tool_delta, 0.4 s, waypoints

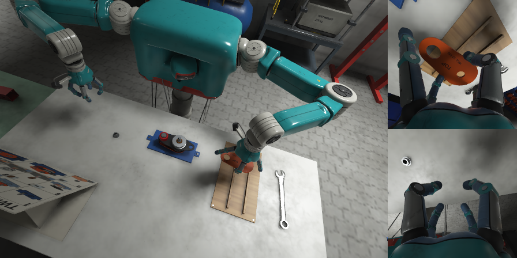R -351 569 525, 0 100 0, -26 0 97, 55, tips 0 -34 123, 34 0 123, 0 35 123, -34 0 123. L 241 581 268, 0 100 0, 34 0 94, 55, tips 0 36 123, 85 0 117, 0 -33 123, -80 0 120. Base. Camera 703, 11 82 56, 99 -13 0

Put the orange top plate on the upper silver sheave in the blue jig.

R500500500500500500501t500500500i500500500m500499500r501500500 L641514488500500498485t500485496i500500500m500520494r500500500 B500500500
